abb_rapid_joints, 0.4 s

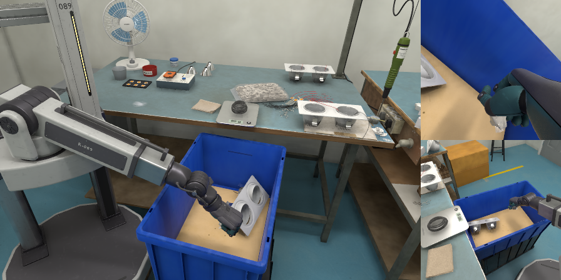R joints -46 68 72 -5 -31 8, 477 458 566, 1 -1 -100, 74 67 0, 0, tips 38 64 102, 19 31 67, 3 28 73, -8 26 68, -19 28 64. Torso joints 470. Camera 1016 22 1387, -71 46 -54, 54 84 1
MoveAbsJ [-46.4,68.4,72.2,-5.5,-31.4,7.6], vmax, fine, tool0;
g_MoveTo 0.0;
Set_thumb [38.4,63.9,101.6];
Set_index [18.8,31.2,66.6];
Set_middle [3.0,27.7,73.1];
Set_ring [-8.4,25.9,68.2];
Set_little [-19.4,28.4,64.3];
Set_torso [470.0];

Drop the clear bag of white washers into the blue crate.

Set_thumb [37.1,65.0,101.4];
Set_index [18.9,31.3,75.2];
Set_middle [4.0,28.9,74.4];
Set_ring [-8.6,26.3,68.6];
Set_little [-18.5,28.7,64.5];
